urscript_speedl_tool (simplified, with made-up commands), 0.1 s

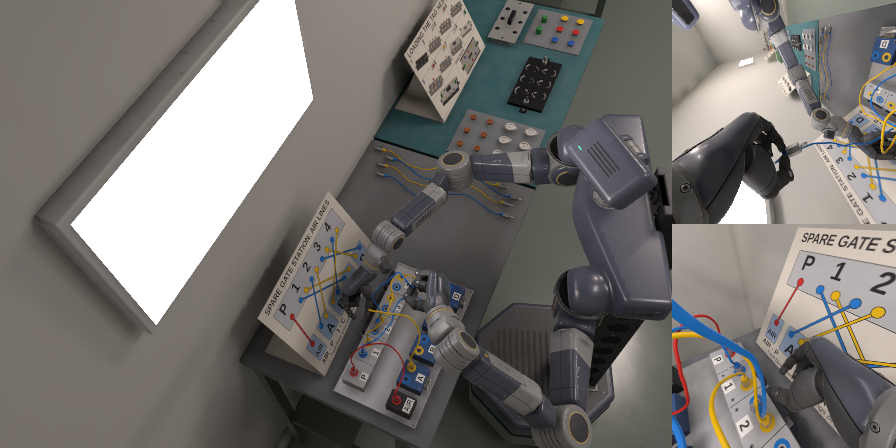R -97 1540 721, 9 82 -56, -99 1 -14, 9, tips 15 30 124, 16 64 125, 7 44 74, -10 40 66, -21 39 60. L 35 1224 639, -72 43 54, -59 3 -81, 0, tips 17 -36 106, 19 -55 108, 7 -45 62, -10 -43 55, -22 -42 51. Base. Camera 1633, -9 83 55, 99 11 0

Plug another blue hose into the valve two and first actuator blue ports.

right: speedl(in_tool([0.000, 0.000, 0.000, 0.00, 0.00, 0.00]), a=5)
right: rq_move(229)
right: set_thumb([0.000, 0.000, 0.000])
right: set_index([0.000, 0.000, 0.000])
right: set_middle([0.000, 0.000, 0.000])
right: set_ring([0.000, 0.000, 0.000])
right: set_little([0.000, 0.000, 0.000])
left: speedl(in_tool([-0.005, 0.000, -0.002, 0.00, 0.00, 0.00]), a=5)
left: rq_move(255)
left: set_thumb([0.000, 0.000, 0.000])
left: set_index([0.000, 0.000, 0.000])
left: set_middle([0.000, 0.000, 0.000])
left: set_ring([0.000, 0.000, 0.000])
left: set_little([0.000, 0.000, 0.000])
set_base([0.000, 0.000, 0.00])
